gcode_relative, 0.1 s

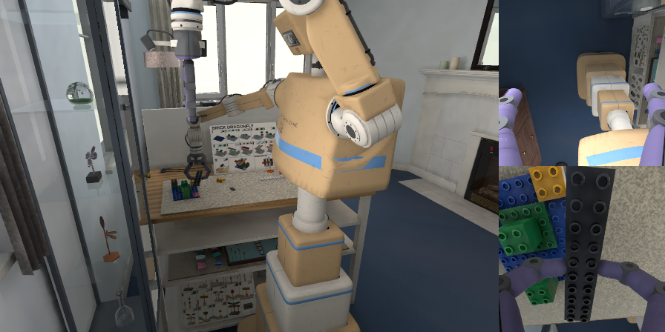R 361 -529 74, 0 1 -100, -99 16 0, 27, tips 0 -22 129, 0 21 130. L 398 183 545, 4 0 -100, 0 -100 0, 126, tips 0 75 146, 0 -74 147. Base. Camera 419 797 641, -22 -91 -35, -97 24 -1

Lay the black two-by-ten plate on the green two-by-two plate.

T1 G91 G1 X16.3 Y2.7 Z1.6 A0.0 B0.0 C2.9 S12.4
